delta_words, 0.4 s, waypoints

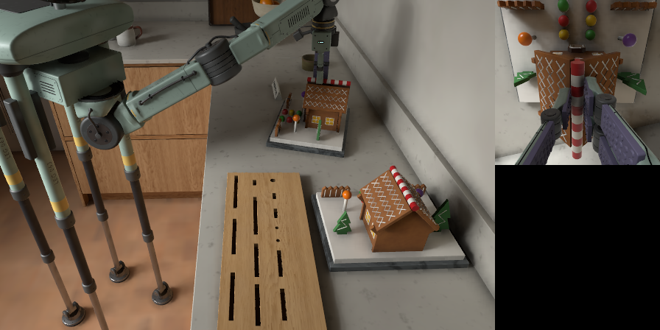R 225 497 1151, 5 100 -1, 25 0 97, 13. Base. Camera 682, 0 59 81, 100 0 0

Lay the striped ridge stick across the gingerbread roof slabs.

R down 4 cw 1 close 4 B500500500
